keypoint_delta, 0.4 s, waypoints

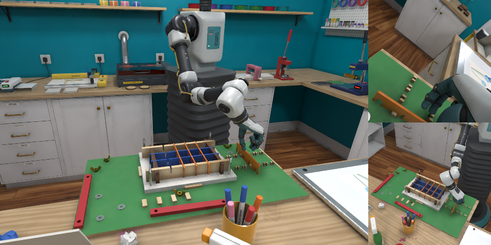R 255 441 806, 0 100 -1, 97 0 24, 19, tips 15 30 125, 24 64 126, 6 64 125, -10 40 66, -21 39 59. Base. Camera 522, 1 39 92, 100 -2 0

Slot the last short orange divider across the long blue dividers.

R501533499498501502498501503t500500500i500500500m500501500r500500500l500500500 B500500500
